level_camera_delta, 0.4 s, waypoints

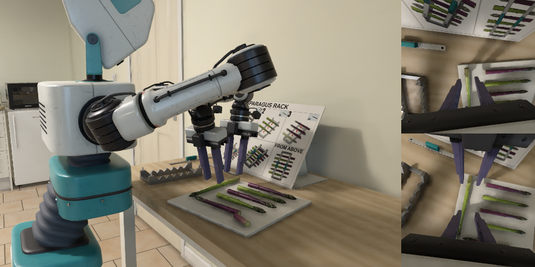R 40 318 1011, 17 97 19, 73 0 -68, 40. L 109 320 1098, -12 98 -14, 75 0 -66, 40. Base. Camera 376, 0 18 98, 100 0 0

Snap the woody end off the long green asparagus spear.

R495503516501507500500 L504503509501509500500
